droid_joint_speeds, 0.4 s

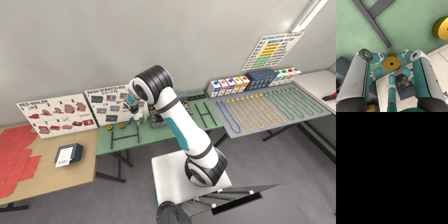R joints -31 44 100 -4 32 33, 545 285 35, 8 1 -100, 100 3 8, 52, tips 0 -34 146, 32 -10 146, 20 27 146, -20 27 146, -32 -10 146. Torso joints 721. Base. Head -14 54. Camera 13 171 837, 56 -15 -81, -25 -97 0

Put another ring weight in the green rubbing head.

[0.00, 0.05, -0.02, 0.00, -0.03, 0.01, 0.67, 0.000, 0.000, 0.000, 0.000, 0.000, 0.000, 0.000, 0.000, 0.000, 0.000, 0.000, 0.000, 0.000, 0.000, 0.000, 0.000, 0.000, 0.000, 0.000, 0.00, 0.00]
